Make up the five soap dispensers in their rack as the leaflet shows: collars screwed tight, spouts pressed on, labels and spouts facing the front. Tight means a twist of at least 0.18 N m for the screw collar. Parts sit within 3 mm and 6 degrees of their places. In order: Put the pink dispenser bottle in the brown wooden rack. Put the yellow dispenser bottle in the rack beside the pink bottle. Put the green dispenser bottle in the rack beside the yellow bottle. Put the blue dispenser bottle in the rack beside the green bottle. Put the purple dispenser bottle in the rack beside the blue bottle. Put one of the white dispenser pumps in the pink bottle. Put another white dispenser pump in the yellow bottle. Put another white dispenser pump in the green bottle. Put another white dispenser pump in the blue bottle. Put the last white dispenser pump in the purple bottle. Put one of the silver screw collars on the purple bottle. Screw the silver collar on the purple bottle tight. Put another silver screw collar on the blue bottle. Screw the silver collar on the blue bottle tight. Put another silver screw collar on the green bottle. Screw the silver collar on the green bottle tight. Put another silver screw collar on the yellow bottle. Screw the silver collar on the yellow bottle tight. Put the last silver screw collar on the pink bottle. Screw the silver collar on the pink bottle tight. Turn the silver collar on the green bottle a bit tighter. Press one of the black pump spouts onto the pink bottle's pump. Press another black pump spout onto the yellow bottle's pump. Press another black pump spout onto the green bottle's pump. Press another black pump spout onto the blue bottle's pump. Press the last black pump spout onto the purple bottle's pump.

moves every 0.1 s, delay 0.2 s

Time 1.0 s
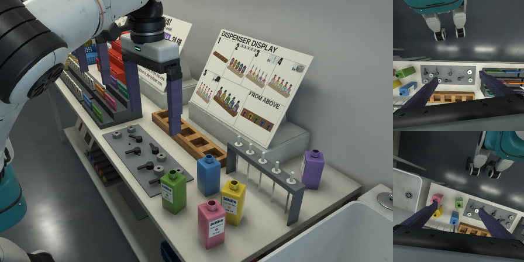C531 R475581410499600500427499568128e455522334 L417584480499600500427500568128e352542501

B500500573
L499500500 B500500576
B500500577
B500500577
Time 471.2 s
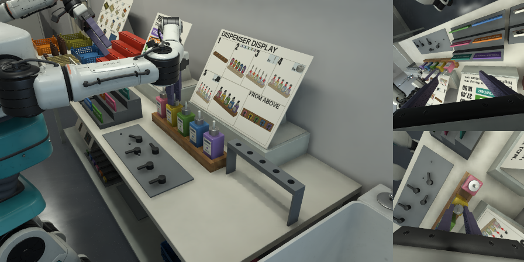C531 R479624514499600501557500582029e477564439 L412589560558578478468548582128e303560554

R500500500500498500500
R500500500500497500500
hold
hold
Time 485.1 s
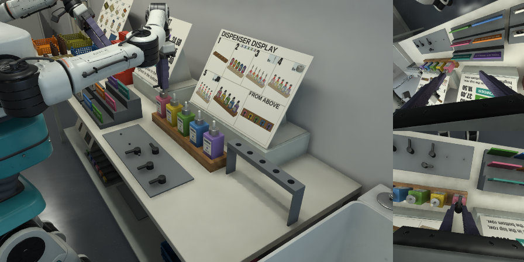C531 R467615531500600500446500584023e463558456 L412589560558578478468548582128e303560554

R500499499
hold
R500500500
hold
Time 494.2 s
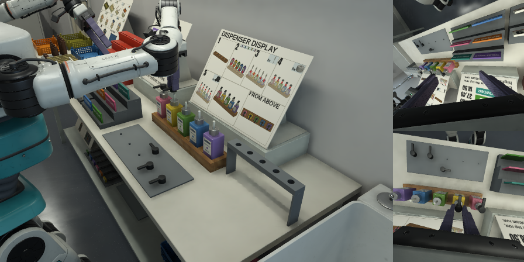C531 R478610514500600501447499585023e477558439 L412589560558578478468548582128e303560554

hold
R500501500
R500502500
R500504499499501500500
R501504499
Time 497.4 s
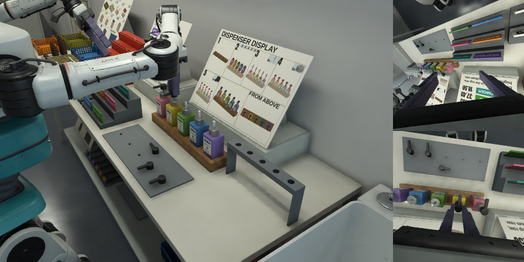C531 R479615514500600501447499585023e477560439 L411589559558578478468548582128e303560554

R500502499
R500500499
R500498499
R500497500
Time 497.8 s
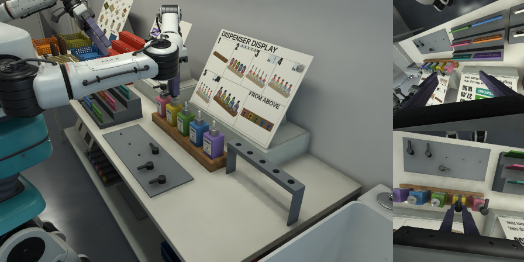C531 R479615514500600501447499585023e477560439 L412589560558578478467548582128e303560554

R500497500
hold
hold
hold
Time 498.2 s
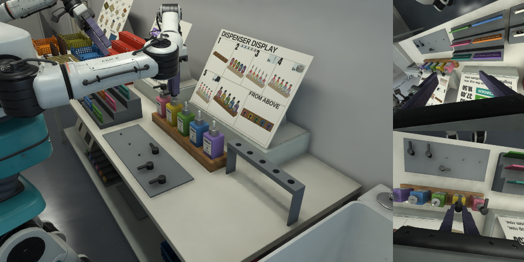C531 R479614514499600500447499585023e477560439 L412589560558578478468548582128e303560554

hold
hold
R500501500
R500502499
hold
R501502500
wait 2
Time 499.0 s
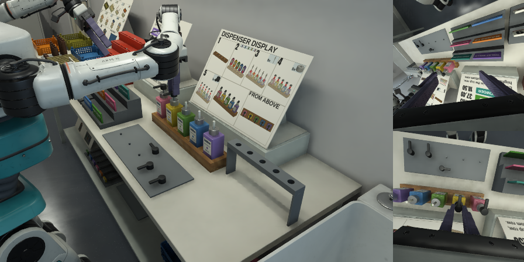C531 R479614514500600501447499585023e477560439 L412589560558578478468548582128e303560554

hold
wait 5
R500500499500500500515
hold
hold
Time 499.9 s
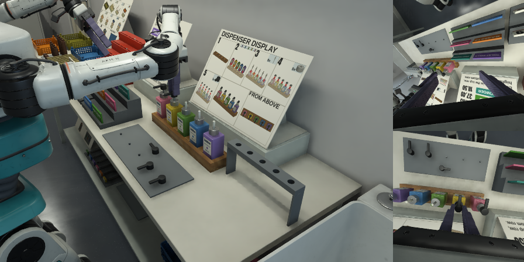C531 R479615514499600500447499585023e477560439 L412589560558578478468548582128e303560554

hold
hold
hold
hold
hold
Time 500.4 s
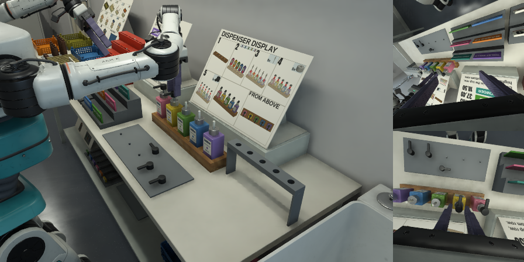C531 R479615514499600500447499585038e477560439 L412589560558578478468548582128e303560554

R500493500
R499487499500501500500
R496485494500506500500
R492487488500511500500
R490493484500514500500
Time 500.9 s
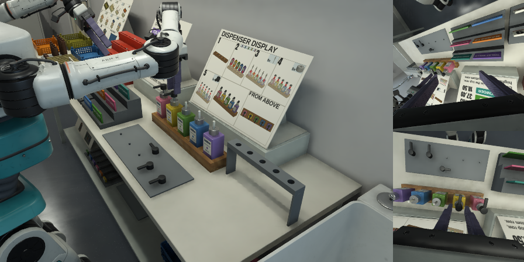C531 R478611513499600500449499586038e477558438 L412589560558578478468548582128e303560554

R489499482499517501500
R489502481499517501500
R489503481500517500500
R490504481500517500500
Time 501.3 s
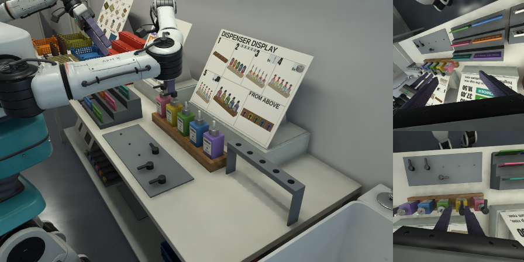C531 R474608506499600500470500596038e481558432 L412589560558578477468548582128e303560554

R490505482500517501500
R491507483499518501500
R493510484499518501500
R494512484500517500500
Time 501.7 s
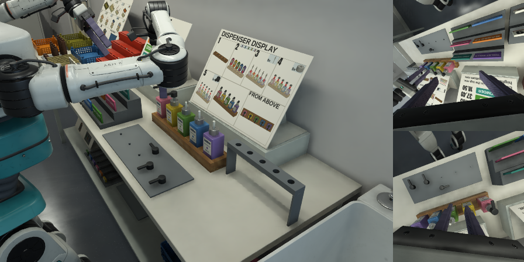C531 R469610498500600501497499600038e484560425 L412589560558578477468548582128e303560554

R495513484500517500500
R496515485500517501500
R496517485499517501500
R496518485499517500500
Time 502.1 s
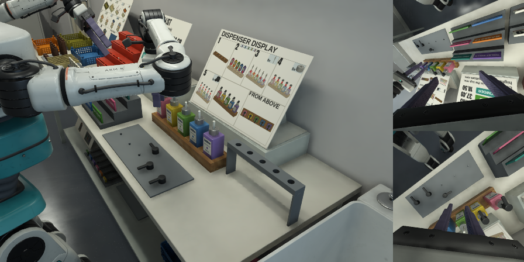C531 R467617490500600501527499596038e486564418 L412589560558578477468548582128e303560554

R497517486500517500500
R497517485500517500500
R497517485500517500500
R497518485500517501500
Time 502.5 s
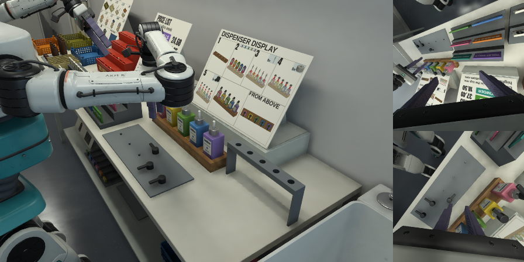C531 R466624484500600501549499587038e487567412 L412589560558578477468548582128e303560554

R497518485500517500500
R497520487500517500500
R498522490500517500500
R498524493500516500500
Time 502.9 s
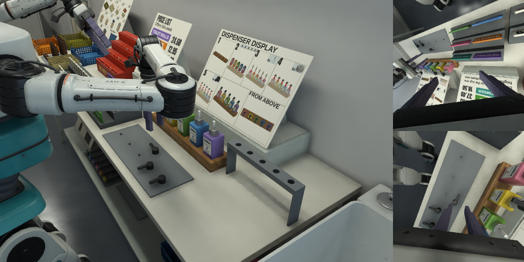C531 R464632477500600501570499571038e487571405 L412589560558578478468548582128e303560554

R499525496500514500500
R500520499500510501500
R500513500500506500500
R500506500
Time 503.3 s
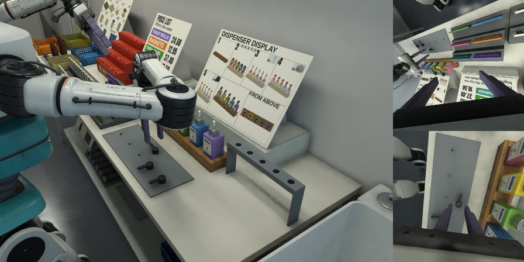C531 R463642474500600501585500553038e487575403 L412589560558578478468548582128e303560554

R500501500500500500500
hold
hold
R500501500
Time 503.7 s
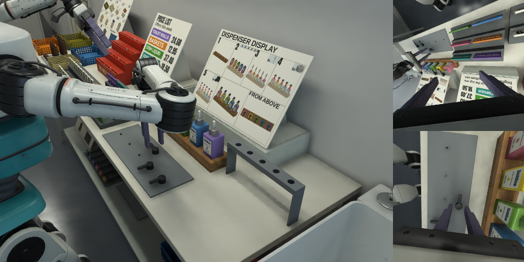C531 R463645474500600501586500550038e487576403 L412589560558578478468548582128e303560554

R500503500
R500505500
R500506500
R500506500
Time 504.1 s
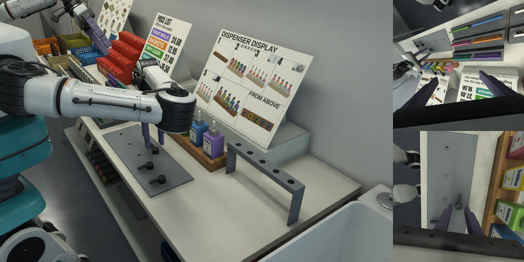C531 R463646474500600501586500550038e487577403 L412589560558578478468548582128e303560554

R501506500
R501506500
R500505500500500500503
R500505500
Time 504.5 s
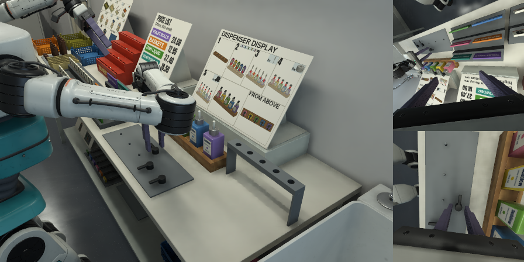C531 R464649474500600501586500551038e486578403 L412589560558578478468548582128e303560554

R500505500
R500505500500500500495
R500505501
hold
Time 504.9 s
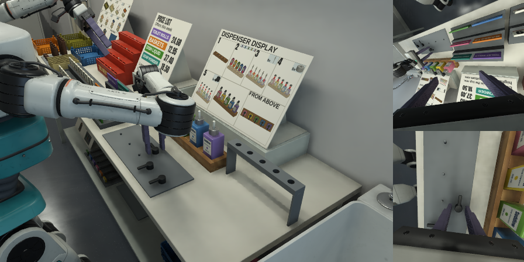C531 R464651474500600500586500551041e486579403 L412589560558578478468548582128e303560554

R501501500500500500506
hold
hold
hold
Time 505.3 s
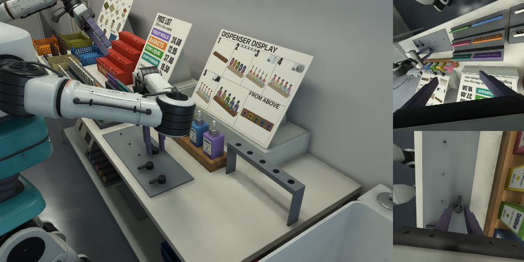C531 R464652474500600501586500551036e486579403 L412589560558578478468548582128e303560554

hold
hold
R500500500500500500463
hold
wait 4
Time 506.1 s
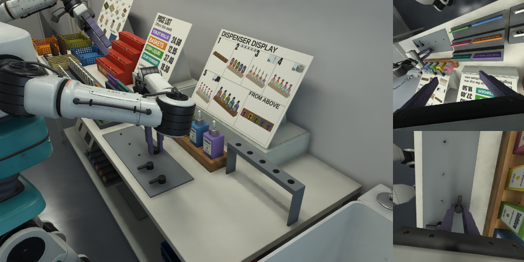C531 R464652474500600501586500551023e486579403 L412589560558578478468548582128e303560554

R499493500
R500485500
R501476501500498500500e502487501
R502470501500494500500
R504472503500489500500
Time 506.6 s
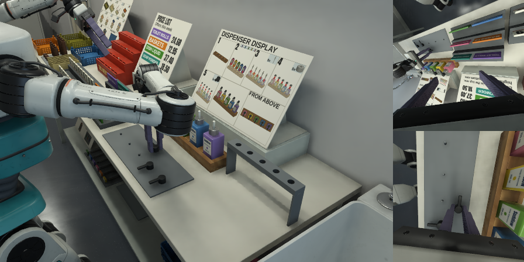C531 R464647474500600501586500551023e487576403 L412589560558578478468548582128e303560554

R505478505499484500500
R506482507499482500500
R507484507500482500500
R507484507500482500500
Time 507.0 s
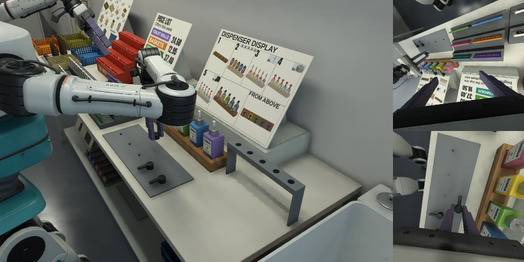C531 R466636476500600500574500567023e487571405 L412589560558578478468548582128e303560554

R507484507500482500500
R507485507500482499500
R507485506500483499500
R506485506500483500500
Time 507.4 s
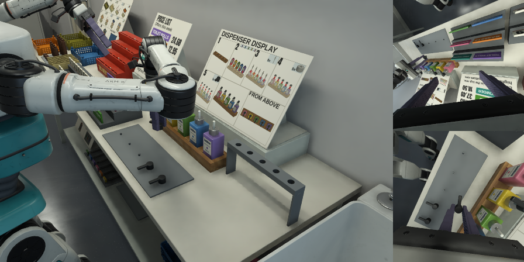C531 R469628480500600500550500587023e487568408 L412589560558578478467548582128e303560554

R507485506500482500500
R507485507500482500500
R507485506500482500500
R507485506500482500500
